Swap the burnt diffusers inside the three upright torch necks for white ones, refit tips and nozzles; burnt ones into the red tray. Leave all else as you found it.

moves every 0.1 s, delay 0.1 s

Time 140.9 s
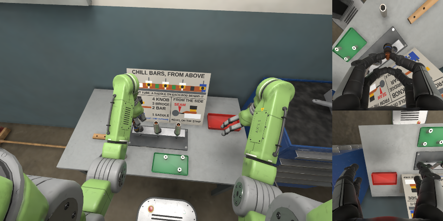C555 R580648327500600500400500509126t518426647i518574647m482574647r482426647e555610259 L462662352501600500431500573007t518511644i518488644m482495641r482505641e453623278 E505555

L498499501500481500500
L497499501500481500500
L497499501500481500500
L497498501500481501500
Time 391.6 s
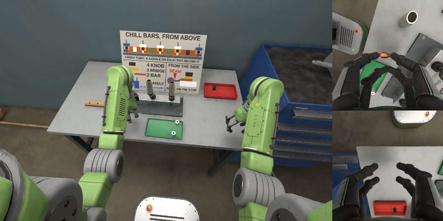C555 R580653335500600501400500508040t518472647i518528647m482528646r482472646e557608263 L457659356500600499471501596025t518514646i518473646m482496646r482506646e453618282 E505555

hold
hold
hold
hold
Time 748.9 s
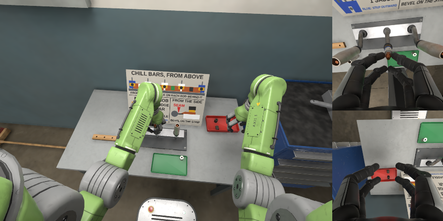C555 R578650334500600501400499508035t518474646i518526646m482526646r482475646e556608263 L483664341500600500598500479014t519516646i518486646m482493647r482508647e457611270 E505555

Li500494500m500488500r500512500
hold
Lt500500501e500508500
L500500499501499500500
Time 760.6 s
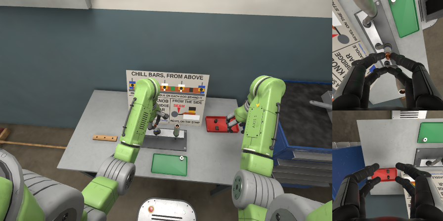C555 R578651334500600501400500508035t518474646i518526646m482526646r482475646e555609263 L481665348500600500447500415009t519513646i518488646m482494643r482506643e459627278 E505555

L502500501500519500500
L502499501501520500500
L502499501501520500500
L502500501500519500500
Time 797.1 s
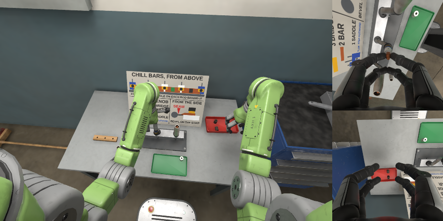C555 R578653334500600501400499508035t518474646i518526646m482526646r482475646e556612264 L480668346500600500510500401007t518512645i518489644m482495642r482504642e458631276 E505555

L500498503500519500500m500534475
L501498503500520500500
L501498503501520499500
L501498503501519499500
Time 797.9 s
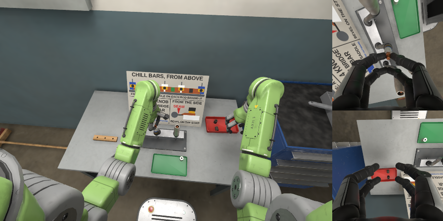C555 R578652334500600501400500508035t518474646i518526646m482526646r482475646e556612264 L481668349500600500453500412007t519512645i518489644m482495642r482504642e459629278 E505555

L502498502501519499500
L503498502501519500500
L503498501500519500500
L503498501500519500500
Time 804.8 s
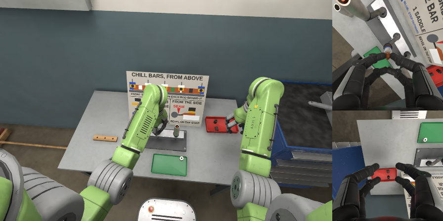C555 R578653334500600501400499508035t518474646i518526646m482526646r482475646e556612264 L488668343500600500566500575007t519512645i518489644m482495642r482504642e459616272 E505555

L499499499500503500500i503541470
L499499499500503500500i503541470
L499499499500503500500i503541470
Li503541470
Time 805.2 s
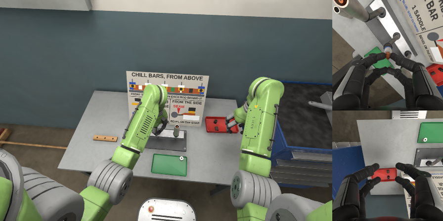C555 R578653334500600501400499508035t518474646i518526646m482526646r482475646e555612264 L488668342500600500569500573007t519512645i518489644m482495642r482504642e459616272 E505555

Li503541470
Li504541470
Li504541470
Li504541470
Li504541470
Li504541470
Li504541470
Lt499470482i504541470
L499499499501502500500i504541470
L499499499501504500500i504541470
L499499499500506500500i504541470
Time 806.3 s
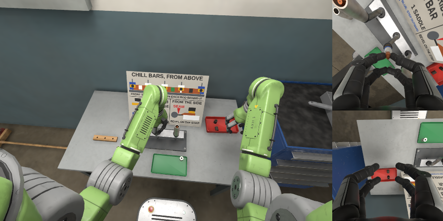C555 R578653334500600501400499508035t518474646i518526646m482526646r482475646e555612264 L488668342500600500570500571007t519512645i518489644m482495642r482504642e459616272 E505555

L498499499500507500500i504541470
L498499499500507500500i504541470
L498499500500506500500i504541470
L498499499500506500500i504541470
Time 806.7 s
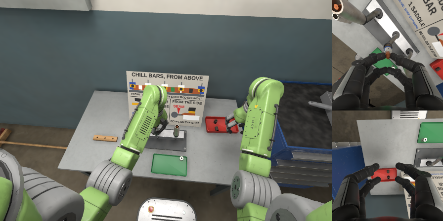C555 R578653334500600501400499508035t518474646i518526646m482526646r482475646e555612264 L488668342500600500577500564007t519512645i518489644m482495642r482504642e459616272 E505555

L498500499500507500500i504541470
L498500499500507500500i504541470
L498500499501507500500i504541470
L498499499500507500500i504541470
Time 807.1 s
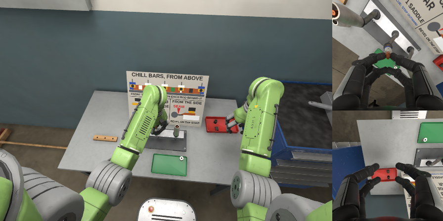C555 R578653334500600501400499508035t518474646i518526646m482526646r482475646e555612264 L488668342500600500582500557007t519512645i518489644m482495642r482504642e459615271 E505555

L498499499500507500500i504541470
L498499500500505500500i504541470
L498499500500503500500i504541470
L499499500500502500500i504541470
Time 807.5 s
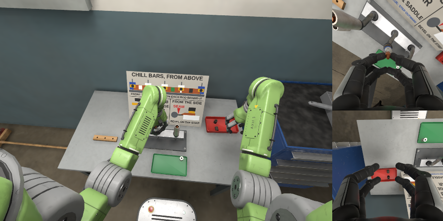C555 R578653334500600501400499508035t518474646i518526646m482526646r482475646e555612264 L487668342500600500586500551007t519512645i518489644m482495642r482504642e458615271 E505555

L499499500500503500500i504541470
Li504541470
L499499500501502500500i505541470
L499499499501502500500i505541470
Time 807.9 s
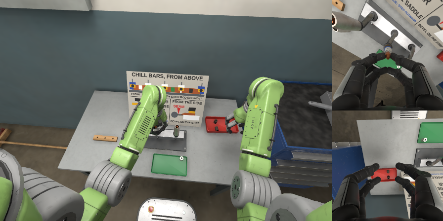C555 R578653334500600501400499508035t518474646i518526646m482526646r482475646e556612264 L487668342500600500587500549007t519512645i518489644m482495642r482504642e458615271 E505555

L499499499500502500500i505541470
L499499500500502500500i505541470
Li505541470
L499499499500502500500i505541470
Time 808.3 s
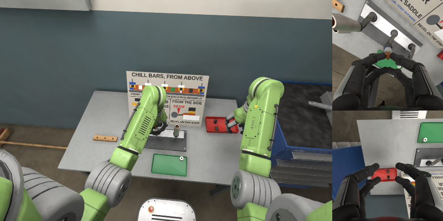C555 R578653334500600501400499508035t518474646i518526646m482526646r482475646e555612264 L487668341500600500588500547007t519512645i518489644m482495642r482504642e458615271 E505555

Li505541470
Li505541470
Li505541470
Li505541470
Li505541470
Li505541470
Li505541470
Li505541470
Li505541469
Li505541469
Li505541469
Li505541470
Li505541469
Lt499481491i503528485m500522487r500478487
Lt500497498i501505498m500504498r500496498
Lt500501500i500499500m500499500r500501500
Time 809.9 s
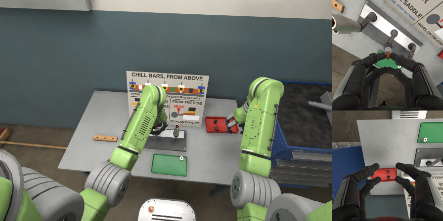C555 R578653334500600501400499508035t518474646i518526646m482526646r482475646e556612264 L487668341500600500589500546008t519512645i518489645m482495643r482504642e458615271 E505555

Lt500501500i500499500m500499500r500501500
Lt500501500i500499500m500499500r500501500
L499500499t500502500i500499500m500499500r500501500
Lt500508500i500492500m500490501r500510501
Lt500510501i500489501m500486503r500514503
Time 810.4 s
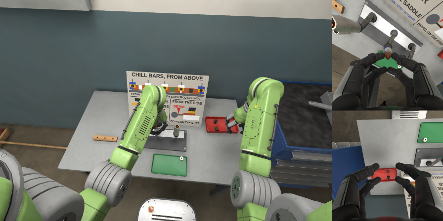C555 R578653334500600501400499508035t518474646i518526646m482526646r482475646e556612264 L487668341500600500589500545013t519515645i518486645m482492643r482507643e458615271 E505555

Lt500507501i500491501m500487503r500514503
Lm500491502r500510503
Lr500506501
hold
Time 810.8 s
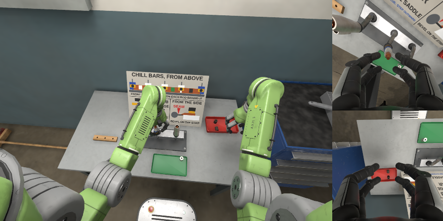C555 R578653334500600501400499508035t518474646i518526646m482526646r482475646e556612264 L487668341500600500589500545032t519524646i518476646m482478646r482522646e458615271 E505555

L500498499t499501500
L500496499m500499500
L500493499500499499500
L500490500500495499500
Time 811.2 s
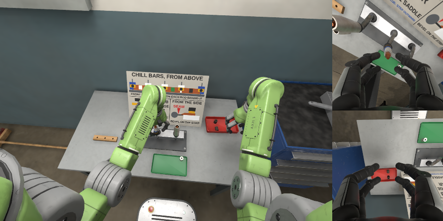C555 R578653334500600501400499508035t518474646i518526646m482526646r482475646e556612264 L487667341500600500589500545033t518525647i518476646m482476646r482525646e458614271 E505555

L500488500500491500500i500499500m500499500r500501500
L500487500500488500500
L499486501500487500500
L497485501500487500500
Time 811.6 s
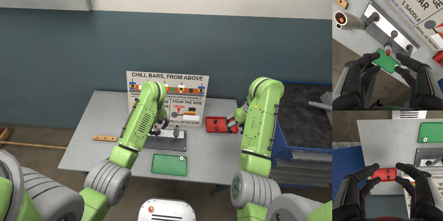C555 R578653334500600501400499508035t518474646i518526646m482526646r482475646e556612264 L487662342500600500583500556034t518525646i518475646m482475646r482525646e459613271 E505555

L494485501500486501500t500501500i500499500
L492485502500485500500
L491485503500485500500
L487486503500485500500
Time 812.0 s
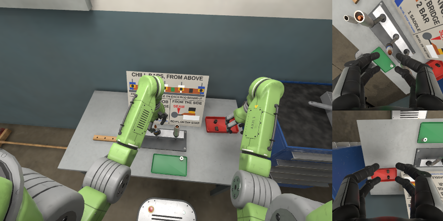C555 R578653334500600501400499508035t518474646i518526646m482526646r482475646e555612264 L485656343500600500569500572036t518526647i518474646m482475646r482526646e458611272 E505555

L484488503500484500500m500499500r500501500e497499505
L481489504500483500500
L479491504500483501500
L478493505500483501500
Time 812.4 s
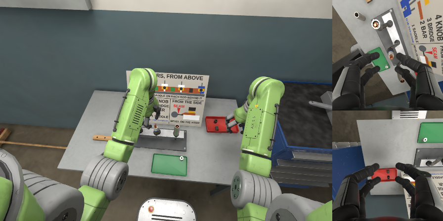C555 R578652334499600501400499508035t518474646i518526646m482526646r482475646e556611264 L479650345501600500550499587036t518526647i518474646m482474647r482526646e457609274 E505555

L477495504499483500500t500501500i500499500m500499500r500501500
L475497504500483500500
L474499504500482500500i500499500m500499500
L474501504500482500500i500499500
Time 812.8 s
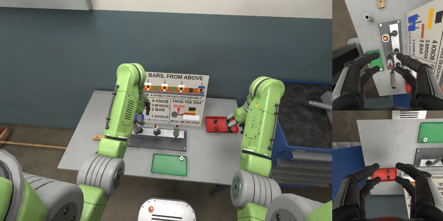C555 R578652334500600501400499508035t518474646i518526646m482526646r482475646e556611264 L469648347500600500525500597037t518527647i518474646m482473647r482527646e455608275 E505555

L473503504500482501500t500501500i500499500m500499500r500501500
L473505503500482501500
L473508503500482500500i500499500
L474510503500482500500e493505502
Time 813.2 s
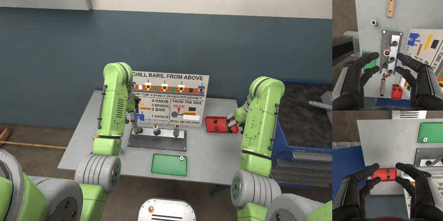C555 R578652334500600501400499508035t518474646i518526646m482526646r482475646e556611264 L457649349500600500498500600039t518528647i518473646m482472647r482528646e452610276 E505555

L475512503500481501500t500501500i500499500m500499500r500501500e494504502
L476514501500481501500
L477516500501482500500i500499500
L478517498501482500500
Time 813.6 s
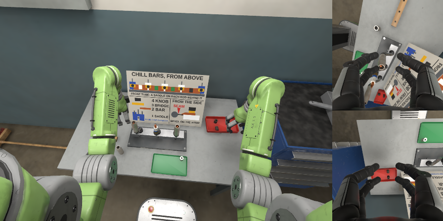C555 R578652334500600501400500508035t518474646i518526646m482526646r482475646e556611264 L446655351500600499470501595041t518528647i518472646m482472647r482528646e449613277 E505555

L480519496500482500500t500501500m500499500r500501500
L483520495500482501500
L486521494500482501500i500499500
L487521493501482500500
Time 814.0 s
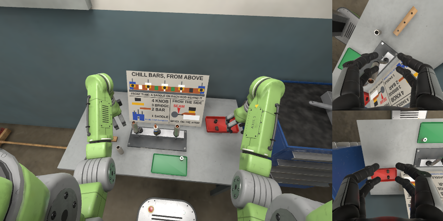C555 R578652334500600501400500508035t518474646i518526646m482526646r482475646e556611264 L438663350500600500445501583042t518529647i518471646m482471647r482529646e447619276 E505555

L489521492501483500500m500499500r500501500
L490522491500483501500
L493521490500483501500
L495520489500484500500
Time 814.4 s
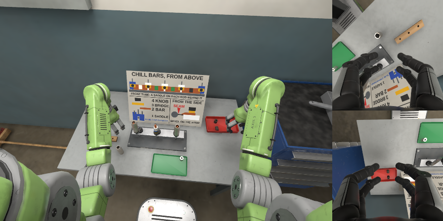C555 R578652334500600501400500508035t518474646i518526646m482526646r482475646e556611264 L433673347500600500424500566043t518529647i518471646m482470647r482530646e446625273 E505555

L497520489500484500500t500501500i500499500m500499500
L498519490500484500500
L499517490500485500500
L500515490501485500500
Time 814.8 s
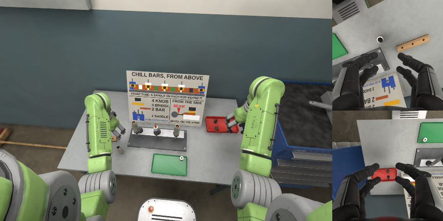C555 R578652334500600501400500508035t518474646i518526646m482526646r482475646e556611264 L431682343500600499411500545044t518530647i518470646m482470647r482530646e446630269 E505555

L501514490501486500500t500501500i500499500r500501500
L501513489500487500500
L501512490500487500500
L501511491500487500500
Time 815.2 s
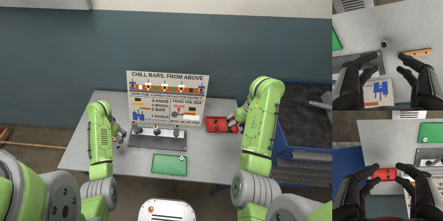C555 R578652334500600501400500508035t518474646i518526646m482526646r482475646e556611264 L431688339500600500403500525046t518531647i518469646m482469647r482531646e447633264 E505555

L501510493500489500500m500499500
L502510494500494500500
L501508496
L500507497
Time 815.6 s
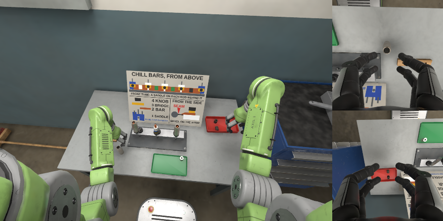C555 R578652334500600501400500508035t518474646i518526646m482526646r482475646e556611264 L432693337500600500400500510046t518531647i518469646m482469647r482531646e447635261 E505555

L500505498
L500503499
hold
hold
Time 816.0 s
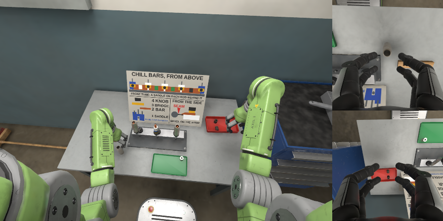C555 R578652334500600501400500508035t518474646i518526646m482526646r482475646e556611264 L432696336500600500400500510046t518531647i518469646m482469647r482531646e448636260 E505555

L500501499
L500504499t500499500i500501500m500501500r500499500
L500508499r500499500
L501511499
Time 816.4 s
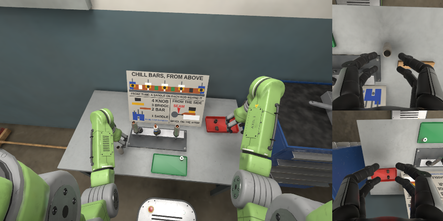C555 R578652334500600501400500508035t518474646i518526646m482526646r482475646e556611264 L432697336500600500400500510046t518531647i518469646m482469647r482531646e448636260 E505555

L501513499500499500500m500501500
L501514499
L501513500t500496499i500506499m500506499r500494499
L501512499t500499500i500501500m500501500r500499500
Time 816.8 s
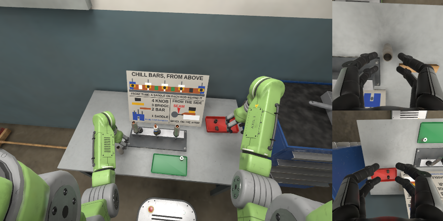C555 R578652334500600501400500508035t518474646i518526646m482526646r482475646e556611264 L432703336500600499400500509045t518530647i518470646m482470647r482530646e448637261 E505555

L500509499
L500506499
L500503499
hold
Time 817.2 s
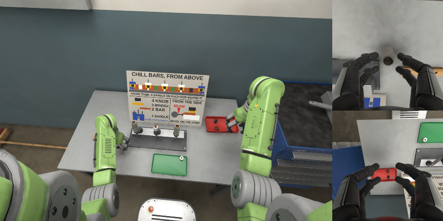C555 R578652334500600501400500508035t518474646i518526646m482526646r482475646e556611264 L432707336500600499400500509042t518529647i518471646m482471646r482528646e448638261 E505555

hold
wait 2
L500500500
Lt500497500i500502500m500503500r500498500
L500501499t500498500i500503500r500497500
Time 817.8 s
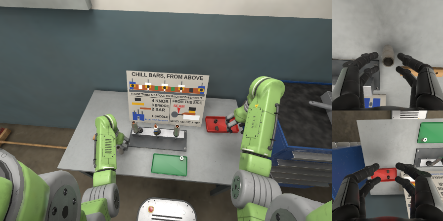C555 R578652334500600501400500508035t518474646i518526646m482526646r482475646e556611264 L432708336500600500400500509042t518529647i518471646m482471647r482529646e448638261 E505555

Lt500492498i500511497m500512497r500488497
L500500499t500497500i500503500m500503500r500497500
Lt500494498i500508498m500508498r500492498
Lt500501501i500497502m500497502r500503502
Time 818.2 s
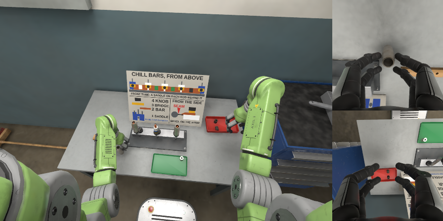C555 R578652334500600501400500508035t518474646i518526646m482526646r482475646e556611264 L432708336500600500400500509028t518522645i518479645m482480645r482520645e448638261 E505555

Lt500499501i500500501m500500501r500500501
Lt500502501i500497501m500502501r500498501
Lm500504500
Lm500505500r500496500
Lm500505500r500496500
Lm500505500r500496500
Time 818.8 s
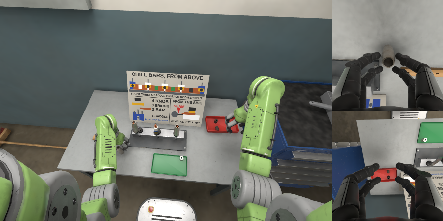C555 R578652334500600501400500508035t518474646i518526646m482526646r482475646e556611264 L432708336500600500400500509033t518524647i518476646m482482646r482519646e448638261 E505555

Lm500505500r500496500
Lm500505500r500496500
Lm500505500r500496500
Lm500505500r500496500
